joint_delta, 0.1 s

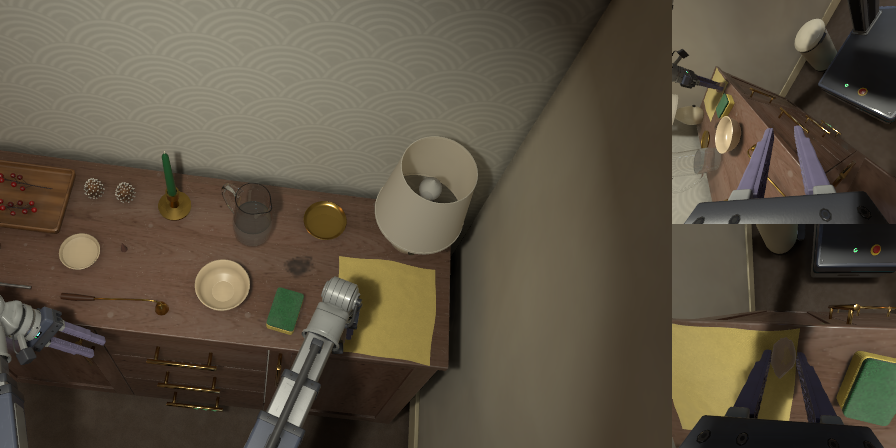R joints 18 68 68 -5 -88 -14, 560 -357 26, 0 -10 -100, 7 99 -10, 36. L joints 22 4 21 44 -106 20, 445 156 99, 0 -72 -69, -58 56 -59, 29. Torso joints 574. Camera 41 -225 1599, 45 -6 -89, 9 -99 11

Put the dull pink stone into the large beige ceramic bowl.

R500500500500500500489
